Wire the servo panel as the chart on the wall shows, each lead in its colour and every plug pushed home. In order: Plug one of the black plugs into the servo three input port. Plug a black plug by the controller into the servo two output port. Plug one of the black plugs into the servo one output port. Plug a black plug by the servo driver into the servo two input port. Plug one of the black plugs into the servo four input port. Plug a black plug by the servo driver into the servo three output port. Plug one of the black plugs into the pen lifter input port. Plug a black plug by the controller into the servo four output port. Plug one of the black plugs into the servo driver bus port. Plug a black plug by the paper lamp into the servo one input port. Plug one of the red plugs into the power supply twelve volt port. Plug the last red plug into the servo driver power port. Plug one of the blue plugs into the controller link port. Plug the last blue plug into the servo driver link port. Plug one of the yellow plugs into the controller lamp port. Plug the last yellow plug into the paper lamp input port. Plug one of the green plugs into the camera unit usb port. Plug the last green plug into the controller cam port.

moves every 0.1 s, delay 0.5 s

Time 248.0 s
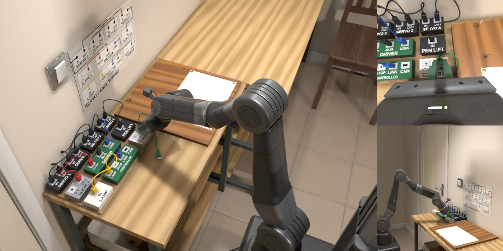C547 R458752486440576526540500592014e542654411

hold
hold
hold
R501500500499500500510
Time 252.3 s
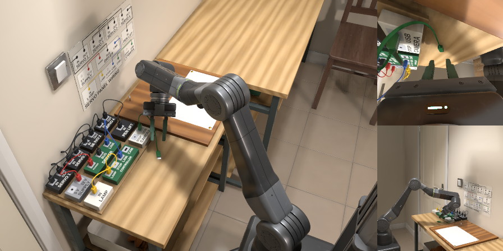C547 R474751467497568426600505501029e524673439

hold
R500508496500499500500
R500516492
R500517491499499501500
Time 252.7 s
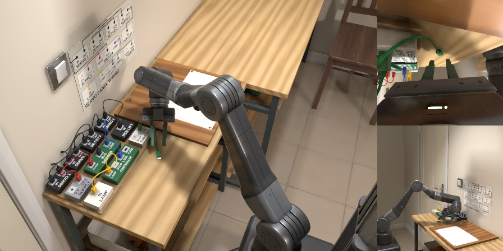C547 R475754466499564423600500498029e522675440

R501513492
R501508495
hold
hold
R500499500501500500471
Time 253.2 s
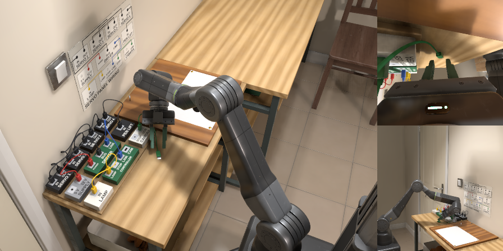C547 R474759464499564423600500499029e521676441

hold
R501499499
hold
hold
